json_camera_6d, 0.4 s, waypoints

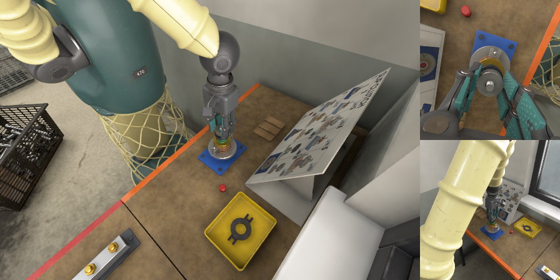R 35 -40 589, 7 61 79, -73 -50 45, 37. Base. Camera 588, -7 -61 -79
{"arm": {"position": [0.035, -0.040, 0.589], "rotation": [-0.676, 0.609, -0.415, -0.734, -0.504, 0.454], "gripper": 0.037}, "base": [0.000, 0.000, 0.000]}

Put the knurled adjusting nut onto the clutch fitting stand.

{"arm": {"position": [0.036, -0.041, 0.590], "rotation": [-0.694, 0.599, -0.399, -0.716, -0.516, 0.470], "gripper": 0.027}, "base": [0.000, 0.000, 0.000]}
